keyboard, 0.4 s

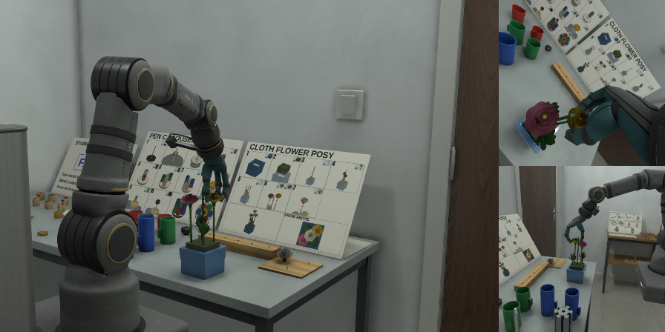R -81 302 1350, -5 99 -14, 45 15 88, 36, tips 13 14 104, 18 63 105, 3 62 105. Base. Camera 491, 0 16 99, 100 -2 0

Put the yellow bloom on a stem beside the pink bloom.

> z7 thumb 0 -5 0 index 0 5 -1 middle 0 4 1
